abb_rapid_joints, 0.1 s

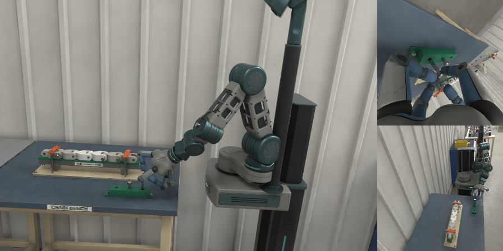R joints -113 90 14 138 33 -8 40, 425 142 86, 68 -29 -67, 62 -25 74, 26, tips 0 -22 128, 15 0 157, 0 23 128, -15 0 156. Torso joints 590. Base. Camera 302 1239 636, -3 -96 -29, -100 1 6
MoveAbsJ [-112.9,89.5,13.9,138.3,32.8,-8.0,39.8], vmax, fine, tool0;
g_MoveTo 25.6;
Set_thumb [0.0,-21.9,127.6];
Set_index [15.5,0.0,156.6];
Set_middle [0.0,22.7,127.6];
Set_ring [-15.1,0.0,156.4];
Set_torso [590.2];
Set_base [0.0,0.0,0.0];

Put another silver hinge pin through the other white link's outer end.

MoveAbsJ [-108.0,87.6,11.0,133.8,31.0,-0.6,26.0], vmax, fine, tool0;
g_MoveTo 25.8;
Set_thumb [0.0,-22.5,127.3];
Set_index [2.8,0.0,150.3];
Set_middle [0.0,23.4,127.2];
Set_ring [-2.7,0.0,150.3];
